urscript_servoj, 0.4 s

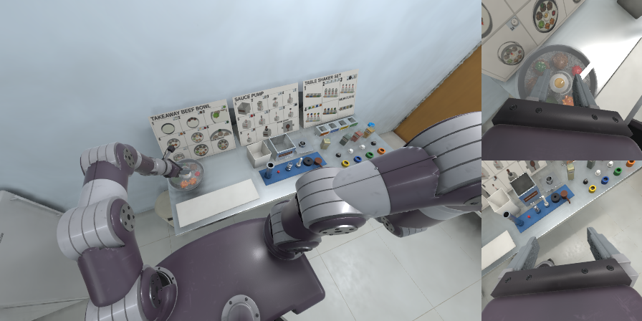R joints 111 7 26 130 78 42 25, 102 -492 301, 58 -32 -75, -47 -88 1, 94. L joints -3 52 31 72 83 29 47, 557 57 112, 29 -50 -82, -86 -50 0, 45. Torso joints 881. Base. Camera 6 -29 885, 52 -21 -83, -38 -92 0
servoj([1.9384, 0.1177, 0.4547, 2.2691, 1.3693, 0.7404, 0.4400]) # right
rq_move(0) # right
servoj([-0.0447, 0.9151, 0.5356, 1.2545, 1.4435, 0.5144, 0.8145]) # left
rq_move(134) # left
set_torso([0.881])
set_base([0.000, 0.000, 0.0000])

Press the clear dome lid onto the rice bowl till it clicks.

servoj([1.9325, 0.1148, 0.4541, 2.2710, 1.3727, 0.7377, 0.4427]) # right
servoj([-0.0494, 0.9467, 0.5386, 1.2261, 1.4552, 0.5069, 0.8038]) # left
rq_move(150) # left
set_base([0.000, 0.000, 0.0001])
